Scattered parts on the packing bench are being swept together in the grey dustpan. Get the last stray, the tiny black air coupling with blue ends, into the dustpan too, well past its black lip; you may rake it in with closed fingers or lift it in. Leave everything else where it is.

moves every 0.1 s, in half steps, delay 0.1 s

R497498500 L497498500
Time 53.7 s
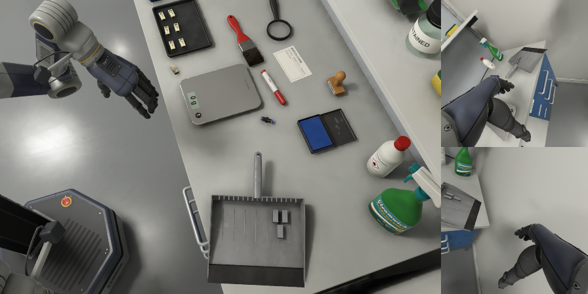C566 R443672247500600500589500455096t515488623i521606624m504606625r487607622l472604602e370678239 L437684361500600500411500545096t515512623i521394624m504394625r487393622l472396602e384699392

Lm500502500
Li498500500m500519499r500511501l500502501
R496500498 Li496500500m500544485r500542494l502524507
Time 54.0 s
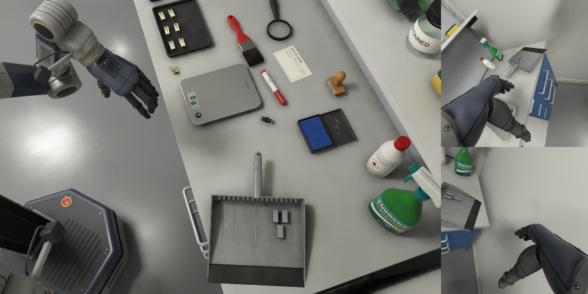C566 R443672247500600500589500455096t515488623i521606624m504606625r487607622l472604602e370678239 L437684361500600500411500545096t515512623i521394624m504395625r487393622l472396602e384699392

Li495500500m502555462r502563467l506554496
L496498498m502541456r503551448l507561468
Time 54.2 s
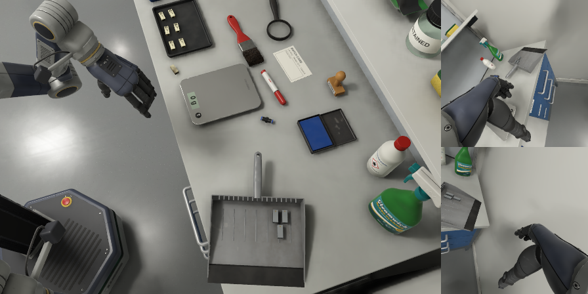C566 R442673247500600500589500455096t515488623i521606624m504606625r487607622l472604602e370678239 L437684361500600500411500545086t515512623i518395624m504428617r487423620l473411608e384699392

Li498500500m502518469l505539455
Ll501511465
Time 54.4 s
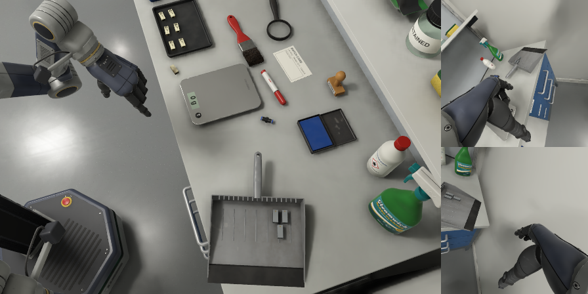C566 R442673246500600500589500455096t515488623i521606624m504606625r487607622l472604602e370678239 L437684361500600500411500545072t515512623i516396624m506455585r490460581l478459587e384699392

Lm500501494l500499484
Lt500499500i500501500m500500495r500499495l500499494
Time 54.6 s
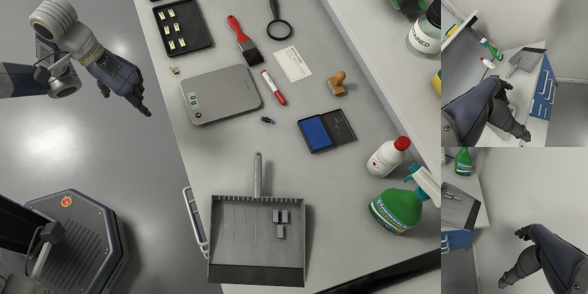C566 R442673246500600500589500455096t515488623i521606624m504606625r487607622l472604602e370678239 L437684361500600500411500545071t515512623i516395624m506457579r490461571l478462564e384699392

L510502503499496498500t500491501i500509501l501500497e496498505
L527508509496490498500t500487501i500511501e491496512
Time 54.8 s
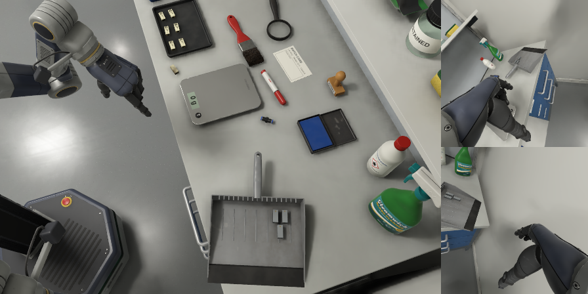C566 R442673246500600500589500455096t515488623i521606624m504606625r487607622l472604602e370678239 L438684361500600500411500545070t515511623i516396624m506457575r490460568l478461561e384699392

L545514516493480498500t500485501i500515501e486494518
R497498500 L557518519490472497500t500487500i500514500e486494515
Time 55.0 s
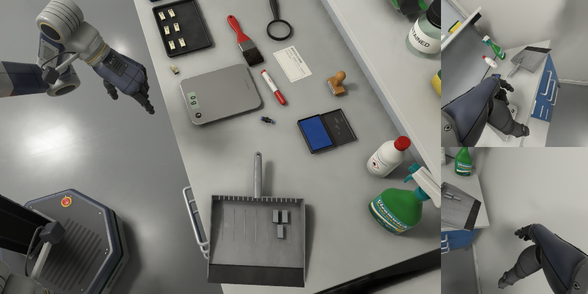C566 R442673246500600500589500455096t515488623i521606624m504606625r487607622l472604602e370678239 L442685363501600498408501540056t515502624i516405625m506456574r490460566l479461560e383699393

L563520523489468496500t500487500i500513500e494502502
L561520521488468494500t500486500i500512500e500508490
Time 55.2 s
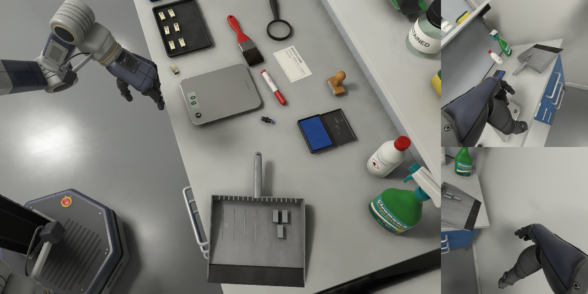C566 R443672247500600500589500455096t515488623i521606624m504606625r487607622l472604602e370678239 L449687365502600494404503529043t515494624i516415625m506456574r490460566l479461560e381698395

L557520519488466494500t500487500i500512500
L555518519490466493500t500490500i500507500
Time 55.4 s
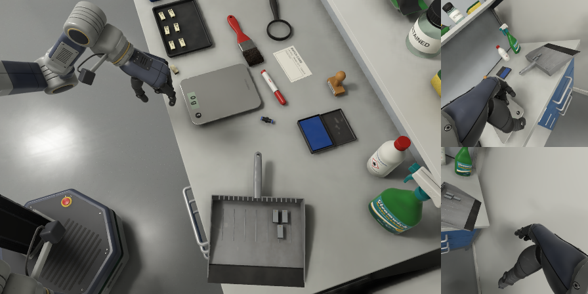C566 R443673247500600500589500455096t515488623i521606624m504606625r487607622l472604602e370678239 L456690367504599490402506517031t515485624i516422625m506456574r490460566l479461560e381699394

L552520518490466493500t500493500i500505500
L549520518488464494500t500499500i500503500
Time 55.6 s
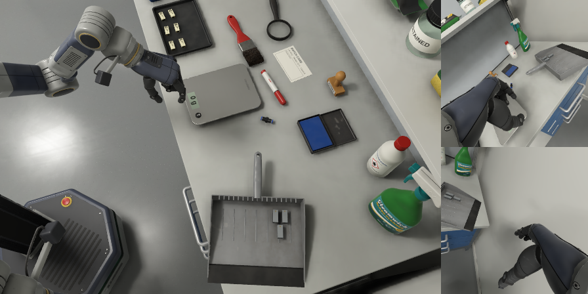C566 R443672246500600500589500455096t515488623i521606624m504606625r487607622l472604602e370678239 L463692369508599486400509504022t515479624i516427625m506457574r490460566l479461560e382700392

L548520517489464496500i500501500e511512474
L546520518489466496500t501491498i501510498m500500499r500500498l500500498
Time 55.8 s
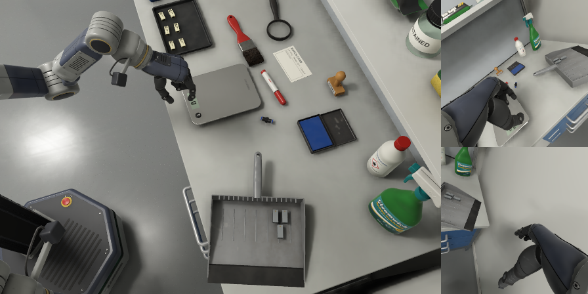C566 R443672246500600500589500455096t515488623i521606624m504606625r487607622l472604602e370678239 L468694371512598483401510490020t515478624i516428625m506457574r490460566l479461560e382701390

L545520516488466494500t500499500i499500500m500500501r500500499l500500499
L545520516488466494500t500491498i500509498m500500499r500500499
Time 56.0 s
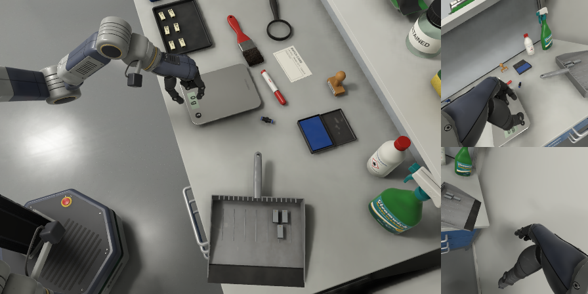C566 R443673246500600500589500455096t515488623i521606624m504606625r487607622l472604602e370678239 L474697373515597480403510476015t516474624i516433625m506457573r490460565l479461559e383702388

L543522517488466494500t499503501i499497501m500500501r500500501l500500501
L543522517489466496500
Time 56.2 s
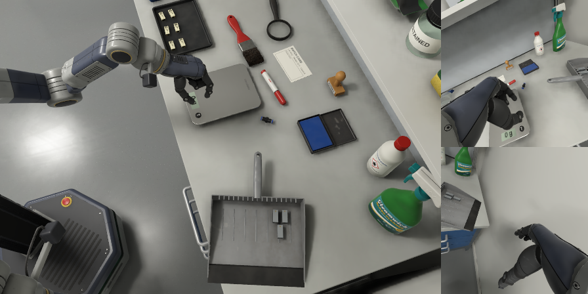C566 R443673246500600500589500455096t515488623i521606624m504606625r487607622l472604602e370678239 L480699375520596478407511464012t515472623i516434624m506457573r490460565l479461559e385703386

L542524516489466496500i499495501
L544524515488466494500
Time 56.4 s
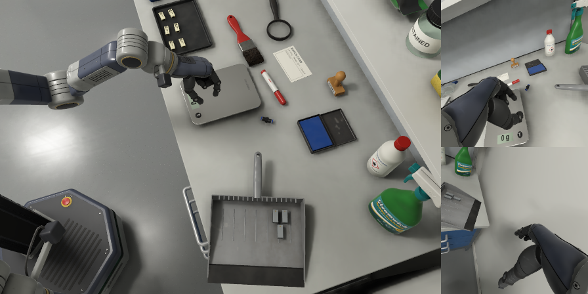C566 R442672247500600500589500455096t515488623i521606624m504606625r487607622l472604602e370678239 L485702377524594476413510451016t515475624i515431625m506457574r490460566l479461560e386703384

L545528516488464494500
L545528516491464494500
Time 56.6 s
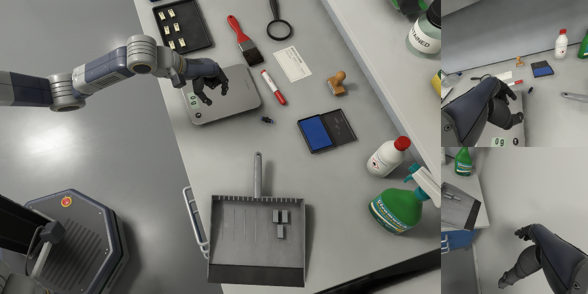C566 R443673246500600500589500455096t515488623i521606624m504606625r487607622l472604602e370678239 L490705379529592475421509440018t515476624i515430625m506457574r490460566l479461560e388703382

L545532516491466494500
L548534517489466496500
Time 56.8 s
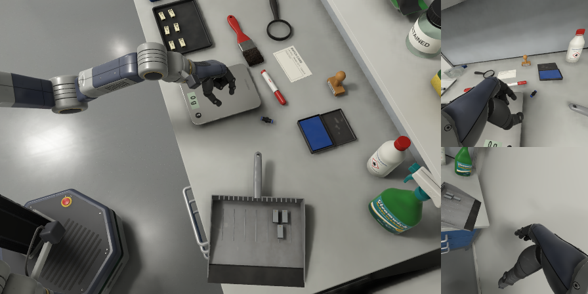C566 R443672246500600500589500455096t515488623i521606624m504606625r487607622l472604602e370678239 L496709381534591476430507429018t515476625i515430625m506457574r490460566l479461560e390703380

L551540517489466496500
L554546514488466494500e535480486
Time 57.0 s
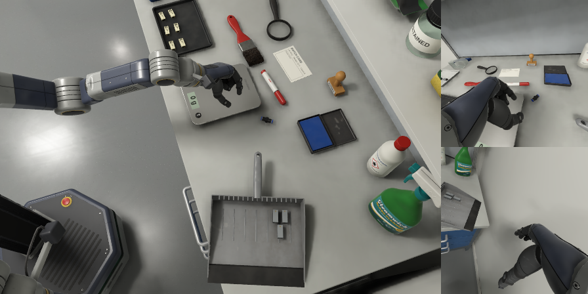C566 R443672246500600500589500455096t515488623i521606624m504606625r487607622l472604602e370678239 L502713383538589476439505421018t515476625i515430625m506457574r490460566l479461560e393702378

L553552510491470494500
L548554507495478496500
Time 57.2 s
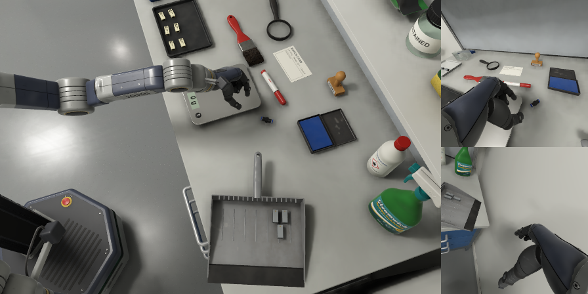C566 R443673246500600500589500455096t515488623i521606624m504606625r487607622l472604602e370678239 L509719385542588477450502413018t515476625i515430625m506457574r490460566l479461560e397700376

L538548501496488498500
L526536498
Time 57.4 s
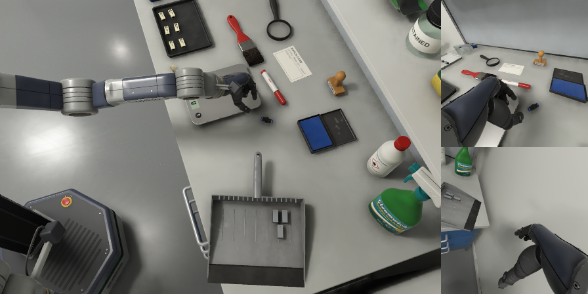C566 R443673246500600500589500455096t515488623i521606624m504606625r487607622l472604602e370678239 L514725385544587478456500410018t515476625i515430625m506457574r490460566l479461560e400698374

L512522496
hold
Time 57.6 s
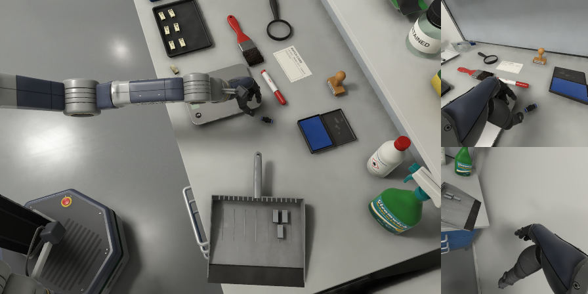C566 R443673246500600500589500455096t515488623i521606624m504606625r487607622l472604602e370678239 L517729385545587478457500410018t515476625i515430625m506457574r490460566l479461560e403696373

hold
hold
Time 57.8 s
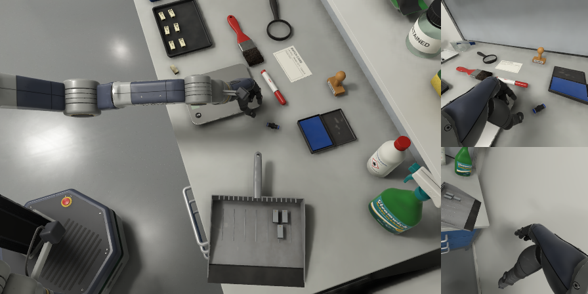C566 R443672246500600500589500455096t515488623i521606624m504606625r487607622l472604602e370678239 L517730384545587478457500410018t515476625i515430625m506457574r490460566l479461560e403696372

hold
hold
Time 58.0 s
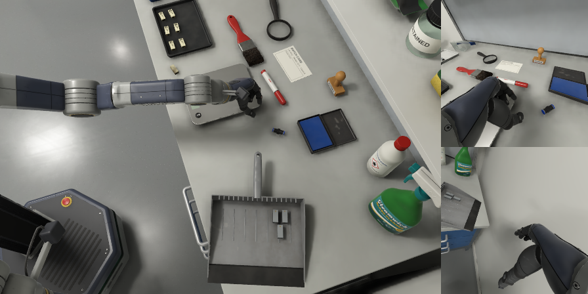C566 R442672246500600500589500455096t515488623i521606624m504606625r487607622l472604602e370678239 L517730385545587478457500410018t515476625i515430625m506457574r490460566l479461560e403696373

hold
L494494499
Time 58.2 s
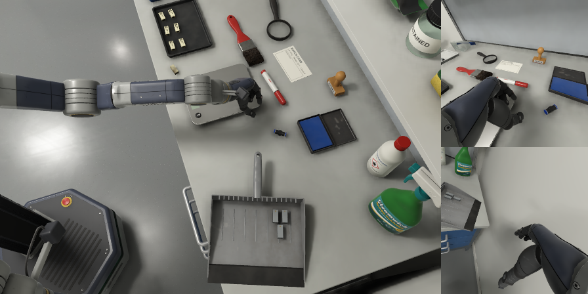C566 R443673246500600500589500455096t515488623i521606624m504606625r487607622l472604602e370678239 L517730385545587478457500410018t515476625i515430625m506457574r490460566l479461560e403696373

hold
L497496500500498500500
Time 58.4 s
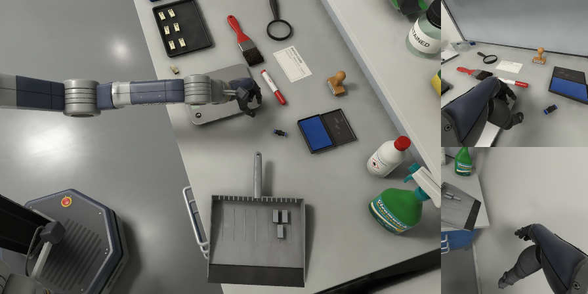C566 R443673246500600500589500455096t515488623i521606624m504606625r487607622l472604602e370678239 L517729385545587478457500410018t515476625i515430625m506457574r490460566l479461560e403696373

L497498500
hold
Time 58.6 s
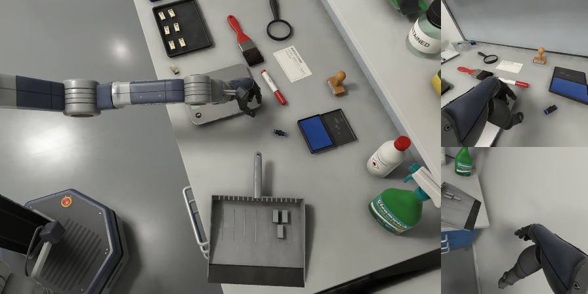C566 R442672247500600500589500455096t515488623i521606624m504606625r487607622l472604602e370678239 L517729385545587479457500410018t515476625i515430625m506457574r490460566l479461560e403696373

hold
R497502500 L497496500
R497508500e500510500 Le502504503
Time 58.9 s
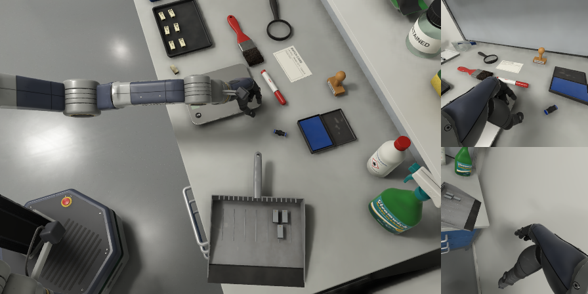C566 R443673246500600500589500455096t515488623i521606624m504606625r487607622l472604602e370678239 L517729385545587479457500410018t515476625i515430625m506457574r490460566l479461560e403696372

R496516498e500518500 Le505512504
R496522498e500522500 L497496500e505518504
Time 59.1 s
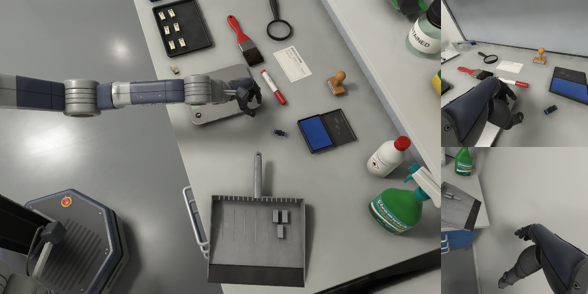C566 R443674247500600500589500455096t515488623i521606624m504606625r487607622l472604602e369679239 L517729385545587479457500410018t515476625i515430625m506457574r490460566l479461560e403696373

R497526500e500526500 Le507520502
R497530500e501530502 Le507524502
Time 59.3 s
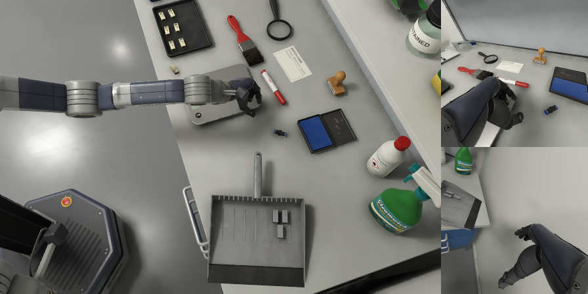C566 R443676246500600500589500455096t515488623i521606624m504606625r487607622l472604602e369682239 L517729385545587479457500410018t515476625i515430625m506457574r490460566l479461560e403698373

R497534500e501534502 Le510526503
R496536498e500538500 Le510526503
